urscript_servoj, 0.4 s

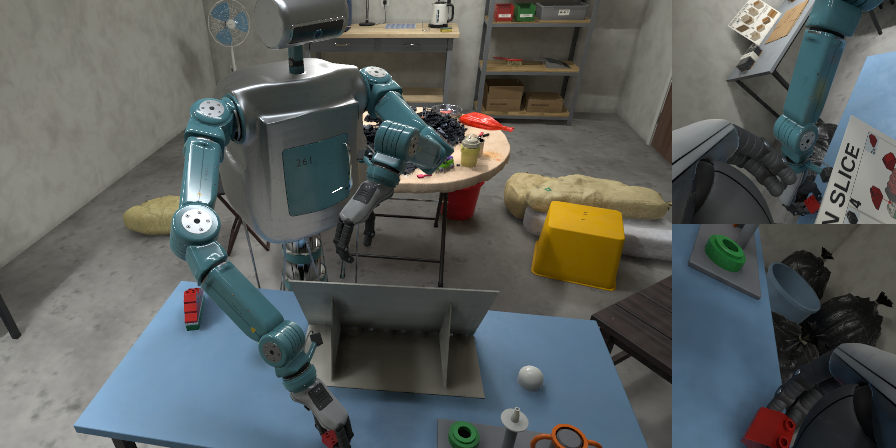R joints 66 35 -95 52 67 -23 23, 614 -298 29, 1 0 -100, 98 18 1, 26, tips 15 26 124, 24 67 125, 6 68 125. L joints 75 -5 -54 75 64 -81 -9, 480 -133 338, 0 0 -100, -25 97 0, 48, tips 15 -15 124, 24 -78 126, 6 -78 125. Torso joints 361. Base. Camera 1100 -588 859, -72 47 -52, 56 82 -3
servoj([1.1549, 0.6049, -1.6596, 0.9118, 1.1759, -0.3943, 0.3981]) # right
rq_move(186) # right
set_thumb([0.015, 0.026, 0.124]) # right
set_index([0.024, 0.067, 0.125]) # right
set_middle([0.006, 0.068, 0.125]) # right
servoj([1.3129, -0.0877, -0.9420, 1.3030, 1.1105, -1.4192, -0.1651]) # left
rq_move(128) # left
set_thumb([0.015, -0.015, 0.124]) # left
set_index([0.024, -0.078, 0.126]) # left
set_middle([0.006, -0.078, 0.125]) # left
set_torso([0.361])
set_base([0.000, 0.000, 0.0000])

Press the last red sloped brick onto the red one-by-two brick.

servoj([1.2563, 0.9586, -1.6961, 1.2658, 1.3805, -0.4275, 0.1311]) # right
rq_move(224) # right
set_thumb([0.017, 0.046, 0.118]) # right
set_index([0.023, 0.056, 0.122]) # right
set_middle([0.006, 0.057, 0.121]) # right
servoj([1.3141, -0.0874, -0.9415, 1.3046, 1.1108, -1.4207, -0.1637]) # left
rq_move(127) # left
set_middle([0.006, -0.077, 0.125]) # left
set_base([0.000, 0.000, -0.0002])
